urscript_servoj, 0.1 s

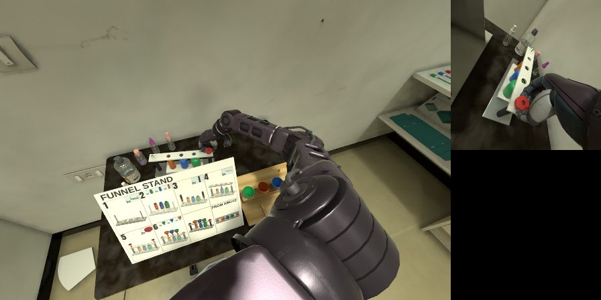R joints 27 52 -35 75 82 -52 -44, 501 -319 130, -1 -1 -100, 76 65 -2, 20, tips 12 23 104, 20 57 105, 5 54 104, -8 34 53, -17 33 48. Torso joints 779. Base. Head -42 52. Camera 105 -55 742, 45 -41 -79, -68 -74 0
servoj([0.4695, 0.9090, -0.6022, 1.3006, 1.4380, -0.8993, -0.7651])
rq_move(191)
set_thumb([0.012, 0.023, 0.104])
set_index([0.020, 0.057, 0.105])
set_middle([0.005, 0.054, 0.104])
set_ring([-0.008, 0.034, 0.053])
set_little([-0.017, 0.033, 0.048])
set_torso([0.779])
set_base([0.000, 0.000, 0.0000])
set_head([-0.7412, 0.9140])

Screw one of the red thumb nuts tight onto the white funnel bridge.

servoj([0.2954, 0.8755, -0.4448, 1.5328, 0.9090, -0.8556, 0.0094])
rq_move(239)
set_thumb([0.015, 0.040, 0.099])
set_index([0.019, 0.048, 0.103])
set_middle([0.005, 0.048, 0.102])
set_ring([-0.008, 0.034, 0.051])
set_little([-0.017, 0.033, 0.046])
set_torso([0.777])
set_head([-0.7397, 0.9137])
